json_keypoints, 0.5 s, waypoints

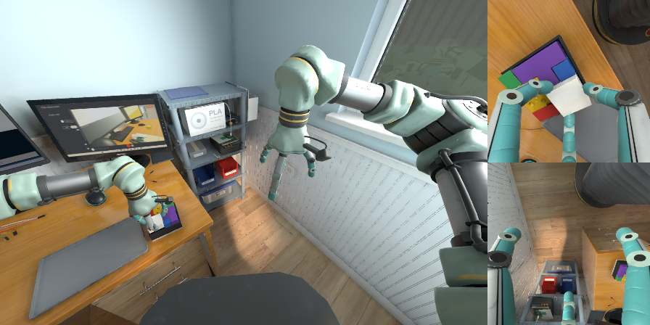R 433 -131 315, 0 0 -100, 0 100 0, 142, tips 0 -82 147, 71 41 147, -71 41 147. L 473 302 72, -1 -1 -100, -89 -45 1, 51, tips 0 32 146, 30 -17 146, -31 -17 146. Base. Camera 112 -5 612, 79 -5 -62, -7 -100 0
{"right": {"points": [433.0, -130.7, 435.3, 432.4, -211.8, 315.2, 432.9, -49.7, 315.3], "thumb": [0.0, -81.8, 146.7], "index": [70.7, 40.8, 146.7], "middle": [-70.7, 40.8, 146.7]}, "left": {"points": [474.0, 303.3, 191.8, 441.4, 286.3, 72.0, 505.2, 318.6, 71.5], "thumb": [0.0, 31.6, 145.9], "index": [30.3, -16.7, 146.2], "middle": [-30.8, -16.8, 146.4]}, "base": [0.0, 0.0, 0.000]}

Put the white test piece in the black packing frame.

{"right": {"points": [433.3, -131.0, 435.1, 432.8, -212.0, 315.0, 433.3, -49.9, 315.1]}, "left": {"points": [474.0, 303.0, 192.2, 437.6, 284.1, 72.5, 508.9, 320.3, 71.8], "thumb": [0.0, 36.6, 145.8], "index": [34.2, -18.8, 146.2], "middle": [-35.1, -19.3, 146.5]}}
